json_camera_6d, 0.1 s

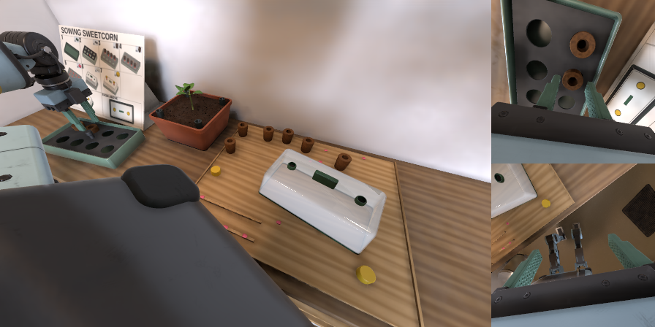R 238 119 75, 0 67 74, 70 53 -48, 110. L -515 -134 580, 0 68 74, 26 -71 65, 42. Base. Head 46 48. Camera 407, 0 -67 -74
{"right": {"position": [0.238, 0.119, 0.075], "rotation": [0.717, -0.515, 0.470, 0.697, 0.529, -0.484], "gripper": 0.110}, "left": {"position": [-0.515, -0.134, 0.580], "rotation": [-0.965, -0.193, 0.177, 0.262, -0.712, 0.651], "gripper": 0.042}, "base": [0.000, 0.000, 0.000], "head": [0.798, 0.831]}

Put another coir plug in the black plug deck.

{"right": {"position": [0.238, 0.119, 0.075], "rotation": [0.717, -0.515, 0.470, 0.697, 0.529, -0.483], "gripper": 0.110}, "left": {"position": [-0.508, -0.151, 0.557], "rotation": [-0.960, -0.206, 0.188, 0.279, -0.708, 0.648], "gripper": 0.042}, "base": [0.000, 0.000, 0.000], "head": [0.798, 0.831]}
